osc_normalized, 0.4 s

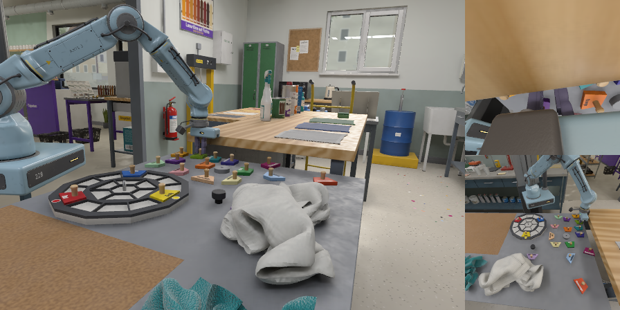R 588 257 29, 0 0 -100, 91 -41 0, 14. Base. Camera 734 -825 268, -2 97 -23, 100 3 3

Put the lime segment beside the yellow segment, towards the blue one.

[-0.001, -0.031, 0.272, 0.000, -0.002, -0.098, 0.72, 0.000, 0.000, 0.000]
